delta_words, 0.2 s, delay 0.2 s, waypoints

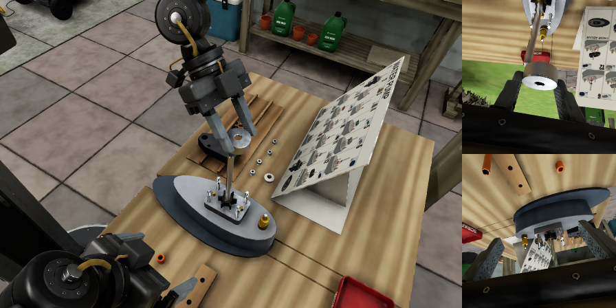R -87 476 160, 35 81 47, -80 0 60, 110. L 33 375 345, 45 78 -44, 70 0 71, 47. Base. Camera 1468, 4 77 63, 100 -5 0

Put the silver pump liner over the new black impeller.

R up 1 away 1 tipaway 0 L left 8 down 2 near 22 cw 1 close 10 B500500500
